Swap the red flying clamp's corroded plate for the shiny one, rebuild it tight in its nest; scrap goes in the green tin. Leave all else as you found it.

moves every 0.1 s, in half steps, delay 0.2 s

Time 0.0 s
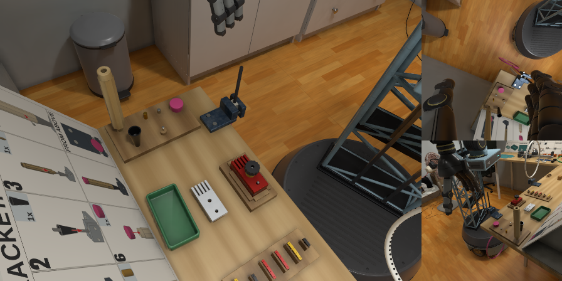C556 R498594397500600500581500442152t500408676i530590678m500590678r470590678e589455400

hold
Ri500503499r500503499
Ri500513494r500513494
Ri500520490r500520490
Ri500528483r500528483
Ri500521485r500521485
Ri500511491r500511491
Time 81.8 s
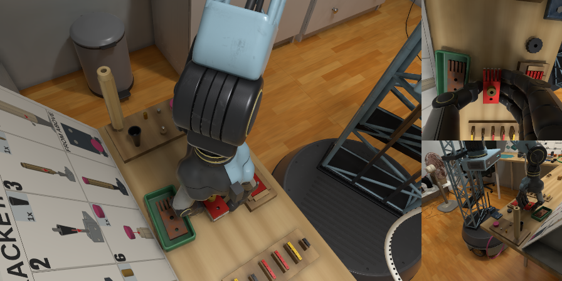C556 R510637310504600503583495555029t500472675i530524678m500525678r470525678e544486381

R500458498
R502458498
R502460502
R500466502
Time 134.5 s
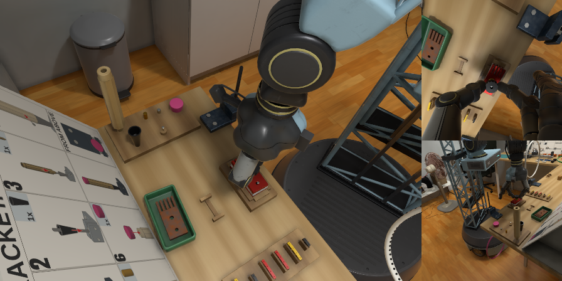C556 R529627322500600500557500582021t500476675i530595677m500521678r470596676e585457314

R500490500t500499500
R500480500500500500500t500499500m500500499
R500460500t500495500i500502499m500504500r500502499
R500442500t500491500i500516491m500510500r500515492
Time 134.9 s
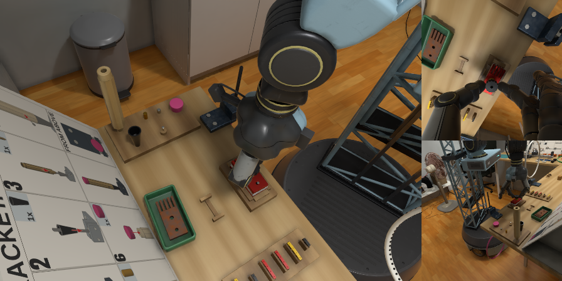C556 R529625322500600500556500583025t500474676i530595677m500522678r470596676e587456314

R500430500t500489500i500519489m500512500r500517490
R500426498t500488500i500519488m500512500r500516490
R500432498t500488500i500515489m500512500r500513491
R502446500t500487500i500511491m500512500r500512490
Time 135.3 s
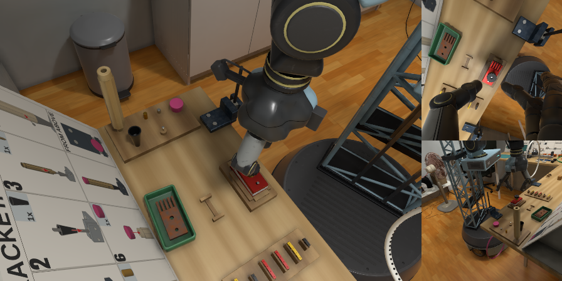C556 R529611322500600500556500583046t500464676i530612667m500534678r470612667e599449318

R500464502t500487500i500507494m500512500r500509493
R500476500t500487500i500504497m500512500
Rt500488500m500511500
Rt500488500i500501499m500511500r500501499
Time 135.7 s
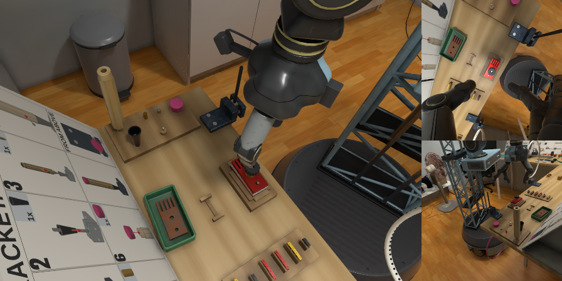C556 R529602322500600500556500583075t500450676i530624658m500548678r470624658e606446321

Rt500491500m500509500
hold
hold
hold
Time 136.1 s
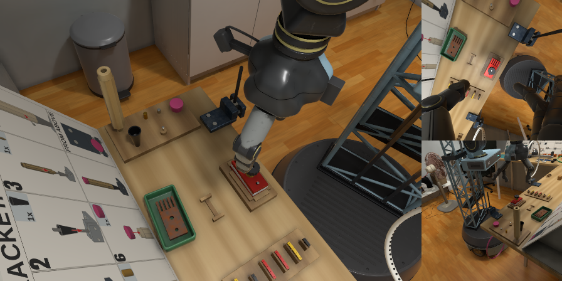C556 R529601322500600500556500583097t500439676i530624657m500559678r470625657e606446321

hold
hold
hold
hold
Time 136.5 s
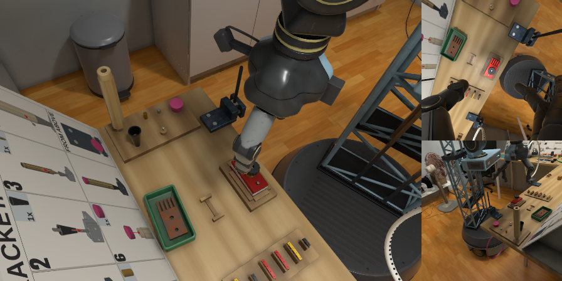C556 R529601322500600500556500583099t500438676i530625657m500560678r470625657e606446321

hold
hold
hold
hold
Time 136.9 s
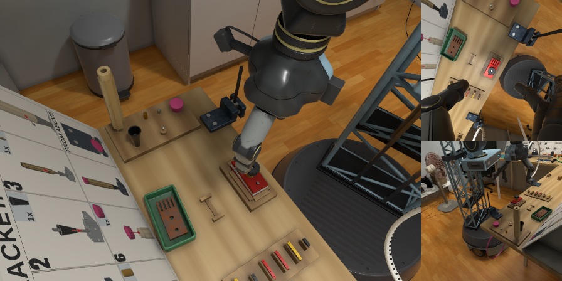C556 R529601322500600500556500583099t500438676i530625657m500560678r470625657e606446321

done
